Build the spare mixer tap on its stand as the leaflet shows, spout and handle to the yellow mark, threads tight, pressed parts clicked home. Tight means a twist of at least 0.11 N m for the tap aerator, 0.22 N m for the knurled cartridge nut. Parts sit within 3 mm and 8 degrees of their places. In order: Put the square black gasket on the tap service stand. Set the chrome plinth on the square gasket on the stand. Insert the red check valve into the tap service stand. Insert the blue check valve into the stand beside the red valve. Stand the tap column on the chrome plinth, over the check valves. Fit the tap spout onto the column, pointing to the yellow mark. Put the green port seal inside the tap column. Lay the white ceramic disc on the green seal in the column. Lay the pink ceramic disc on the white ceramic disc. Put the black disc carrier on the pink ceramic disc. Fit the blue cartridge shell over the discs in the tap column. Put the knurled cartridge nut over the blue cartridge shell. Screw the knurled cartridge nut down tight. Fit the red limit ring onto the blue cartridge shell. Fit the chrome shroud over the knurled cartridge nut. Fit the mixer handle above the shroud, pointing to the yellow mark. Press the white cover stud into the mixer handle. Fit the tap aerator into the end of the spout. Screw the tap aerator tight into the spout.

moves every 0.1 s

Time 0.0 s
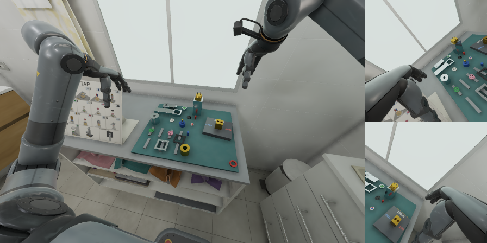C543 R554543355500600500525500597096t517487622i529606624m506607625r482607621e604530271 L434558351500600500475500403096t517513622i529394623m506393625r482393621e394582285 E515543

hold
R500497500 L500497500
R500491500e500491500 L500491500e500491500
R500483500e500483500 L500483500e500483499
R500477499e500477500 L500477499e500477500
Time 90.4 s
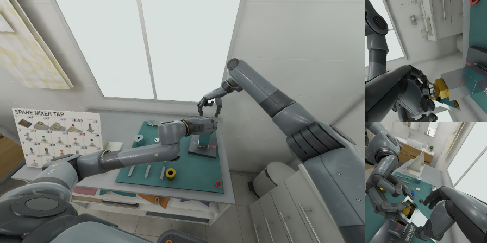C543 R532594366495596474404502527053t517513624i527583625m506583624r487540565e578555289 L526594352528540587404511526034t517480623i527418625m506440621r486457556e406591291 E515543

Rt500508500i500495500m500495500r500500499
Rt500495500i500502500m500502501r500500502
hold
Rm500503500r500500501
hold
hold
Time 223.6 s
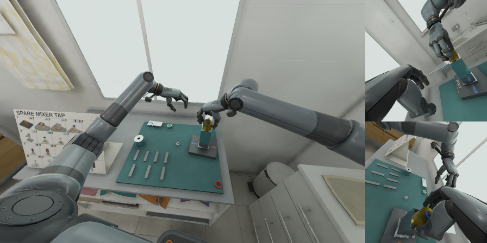C543 R528596351501600499414501551049t516514624i526579624m506580625r487540567e606550272 L494596384534594505407535488047t517485624i526422625m506422625r487459566e417581305 E515543

R501500499499452501500
R500499499499455501500
R500499499499460500500
R499499499500475500500
R499499499500490500500
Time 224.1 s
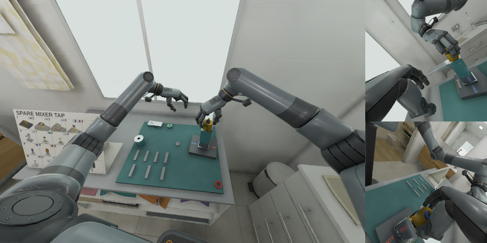C543 R529596350500600499402500481049t516514624i526579624m506580625r487541567e594554281 L494596384534594505407535488047t517485624i526422625m506422625r487459566e417581305 E515543

hold
hold
hold
hold
R500500500500501500500t500503500i500498500m500498500
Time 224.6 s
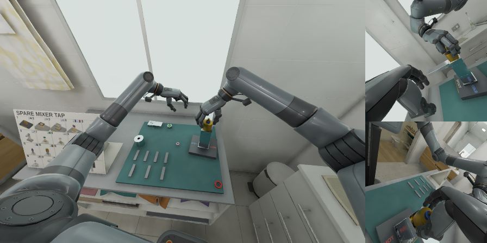C543 R529596350500600499402500479049t516514624i526579624m506580625r487541567e593554282 L494596384534594505407535488047t517485624i526422625m506422625r487459566e417581305 E515543

R500500500500502500500t500505500i500495500m500495500
R500500500500502500500m500495500
R500500500500502500500t500505500i500495500m500495500
Rt500499500i500496500m500495500
R500500499500501500500i500496500m500495500
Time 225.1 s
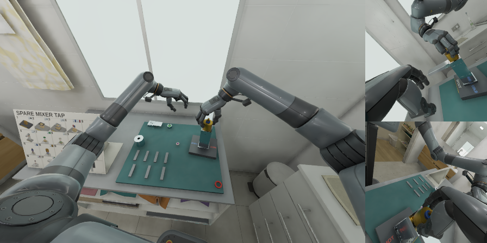C543 R529596351500600499402500482039t516518624i526573624m506573625r487541567e593554281 L494596384534594505407535488047t517485624i526422625m506422625r487459566e417581305 E515543

R500499499500501500500i500496500m500500499
R500500500500503500500i500496500m500501500
R500500500500511500500i500496500
R500500500500520500500t501508499i500498499m500496499r500500499
R500499500500524500500t501513498i500496499m500493498r500500497
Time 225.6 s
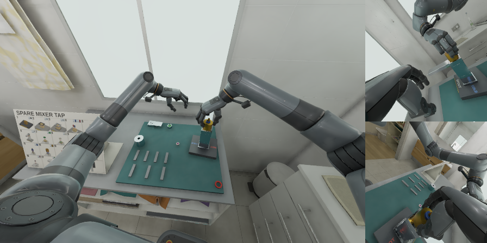C543 R528596350500600499400500499039t516516624i526570625m506573625r487541567e597554279 L494596384534594505407535488047t517485624i526422625m506422625r487459566e417581305 E515543

R500500501500524500500t501514498i500495499m500493498
R500500501500524500500t501515498i499493499m500492498r500500497
R500499500500524500500t501517497i499492498m500491498r500500497e515493487
R500500500500525500500
R499500501501525500500r500500497
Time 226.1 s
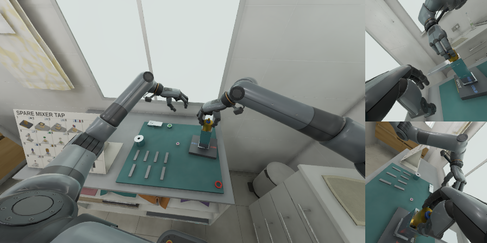C543 R528596351500600498410501543035t516519623i526569624m506572625r487541562e605552272 L494596384534594505407535488047t517485624i526422625m506422625r487459566e417581305 E515543

R500499501501524500500t502516497r500500497
R500500500500524500500m500491497
R500500501500524501500r500501497
R500500501500525500500
R500500500500525500500
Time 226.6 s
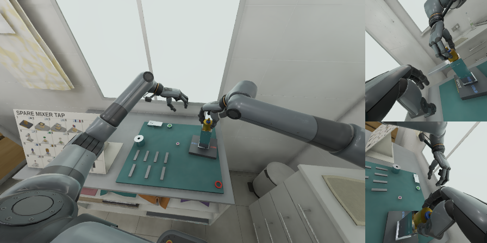C543 R528596351500600499438501578035t516519623i526569624m506572625r487541558e608550270 L494596384534594505407535488047t517485624i526422625m506422625r487459566e417581305 E515543

R500500500500525500500t502519496i499491498m500490497r500501499e499499501
R500500501500525500500t504521495m500488496
R501500501500524500500t505524494i499489497m500487495r500501499
R501500501500518500500
R501500501500512500500t508524495
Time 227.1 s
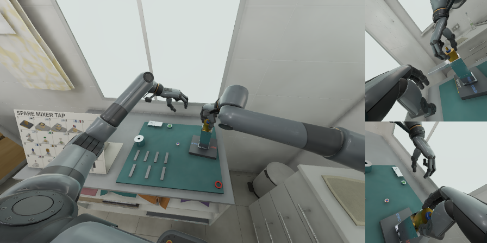C543 R528597352500600499475500597035t512519623i525568624m506572624r486543556e606552271 L494596384534594505407535488047t517485624i526422625m506422625r487459566e417582305 E515543

R501500500500500500500i499491498
hold
hold
Rt509524494m500487496
hold
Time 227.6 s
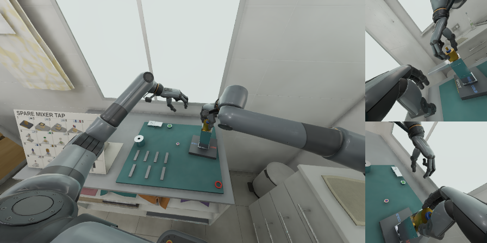C543 R528597352500600500474500596035t513519623i525568624m506572624r486543556e606552271 L494596384534594505407535488047t517485624i526422625m506422625r487459566e417582305 E515543

hold
R501500500500503500500
R501500500500507500500
R501500500500508500500
hold
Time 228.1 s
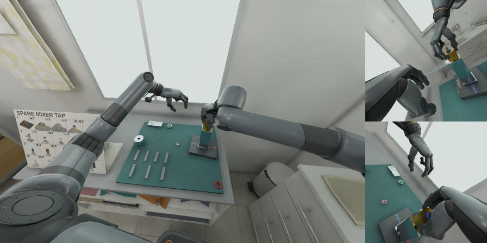C543 R528597352500600500480500598035t513519623i525568624m506573624r486543556e606552272 L494596384534594505407535488047t517485624i526422625m506422625r487459566e417582305 E515543

Rt510524495
R501500500
hold
Rt511524494i499490497
hold
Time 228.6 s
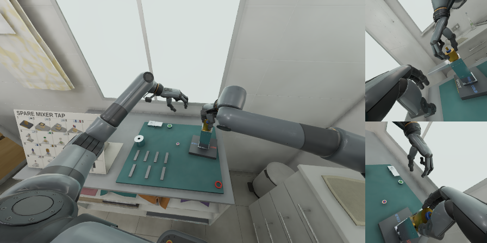C543 R528597352500600500480500598035t514519623i525568624m506572624r486543556e606552272 L494596384534594505407535488047t517485624i526422625m506422625r487459566e417582305 E515543

Rt508517497i499493498m500490497
R501499500t502505500i500498500m500497500
Rt499499500i500501500m500501500
Rt499499500i500501500m500501500
Rt500499500i500502500m500502500
Rt500498500i500502500m500502500
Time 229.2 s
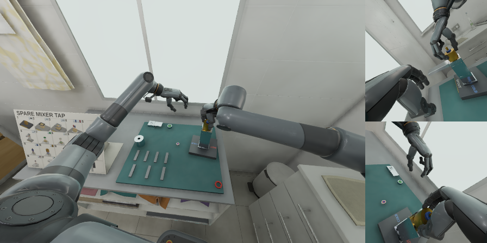C543 R528596352500600500481500598040t513516623i526571624m506575625r486543556e606552272 L494596384534594505407535488047t517485624i526422625m506422625r487459566e417582305 E515543

Rt501495500i501508500m500506500r500499502
Rt502494500i501512500m500507500r500499505
R499497499t503496500i501509500r500499505
R499489499500498500500t502499500i500504500m500502500r500499505
R499479500500497500500r500499505 L499500500
